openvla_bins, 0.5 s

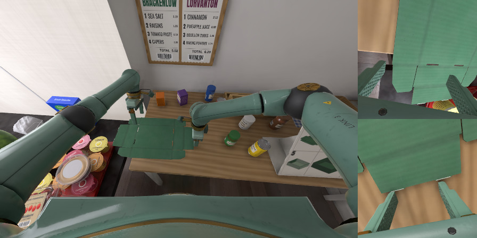R 90 99 631, 3 59 81, 10 -81 58, 68. L -227 -13 671, -3 83 56, -7 56 -82, 100. Base. Head 0 54. Camera 589, 0 -58 -81

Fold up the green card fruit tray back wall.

57 119 128 131 92 147 52 126 130 130 128 125 124 232 128 128 128 128 128
